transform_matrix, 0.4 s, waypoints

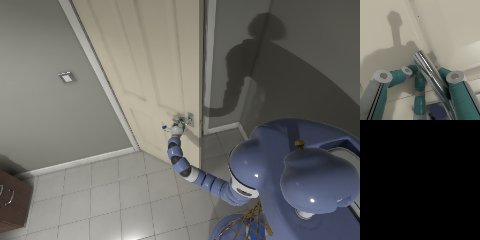R 287 -800 984, -35 -93 -12, -81 24 53, 8, tips 0 -13 147, 10 6 146, -11 6 146. Camera 398 69 2123, -8 -60 -79, -97 23 -7
matrix: 0.461 -0.814 -0.353 0.287 -0.287 0.240 -0.927 -0.800 0.840 0.529 -0.123 0.984; gripper: 0.008; thumb: 0.000 -0.013 0.147; index: 0.010 0.006 0.146; middle: -0.011 0.006 0.146

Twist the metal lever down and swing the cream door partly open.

matrix: 0.451 -0.814 -0.365 0.370 -0.281 0.258 -0.924 -0.739 0.847 0.520 -0.113 0.992; gripper: 0.009; index: 0.011 0.006 0.146
